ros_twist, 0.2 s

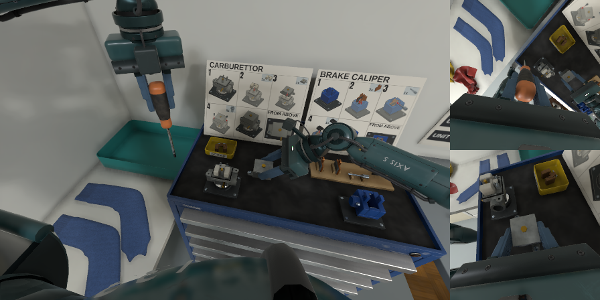R 488 0 47, -1 71 -71, 100 2 1, 50. L 407 232 273, 2 2 -100, 51 -86 -1, 29. Base. Head 15 44. Camera 109 21 472, 69 18 -70, 25 -97 0

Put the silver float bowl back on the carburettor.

right_twist: {linear: {x: -0.012, y: 0.022, z: 0.234}, angular: {x: 0.00, y: 0.00, z: 0.00}}
right_gripper: {position: 0.040}
left_twist: {linear: {x: 0.000, y: 0.000, z: 0.000}, angular: {x: 0.00, y: 0.00, z: 0.00}}
left_gripper: {position: 0.000}
cmd_vel: {linear: {x: 0.000, y: 0.000}, angular: {z: 0.00}}
head: {pan: 0.00, tilt: 0.00}
